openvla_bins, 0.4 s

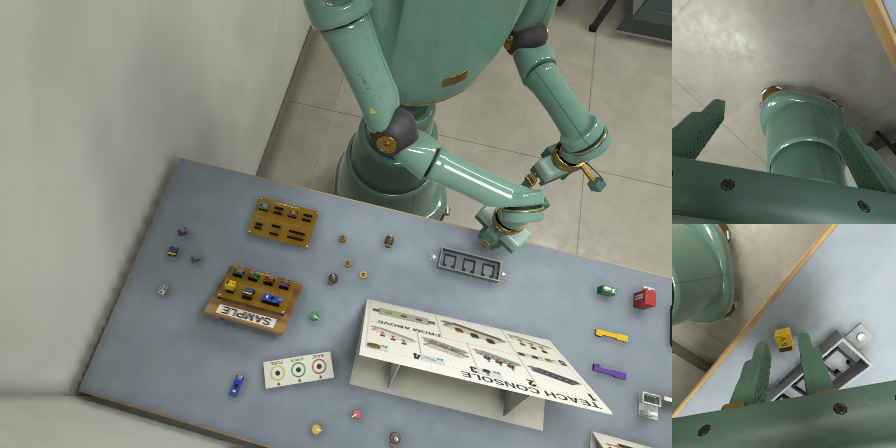R 362 37 1096, 0 35 94, 63 72 -27, 28. L 502 -99 1127, 0 35 94, -91 38 -15, 110. Base. Camera 1896, 0 -35 -94

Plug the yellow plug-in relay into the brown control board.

129 133 139 128 128 128 64 128 128 128 128 128 128 255 128 128 128
